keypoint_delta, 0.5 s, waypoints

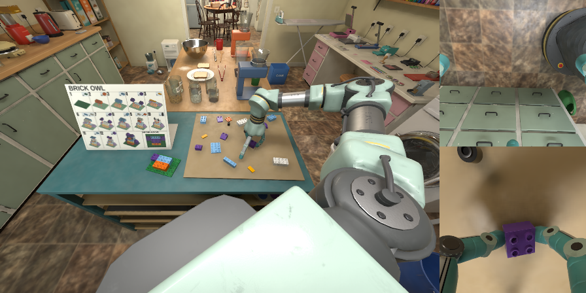R 155 547 476, 0 100 0, 47 0 -88, 88, tips 0 -17 144, 23 19 150, -95 55 129. L -540 342 -20, 0 100 0, 85 0 53, 142, tips 0 82 147, 71 -41 147, -71 -41 147. Base. Head -32 50. Camera 1437, 0 77 64, 100 0 0

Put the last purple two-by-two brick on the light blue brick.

R500500500490500517510500484t500479501i509501498m500500500 L500500500500500500500500500 B500500500 E504499
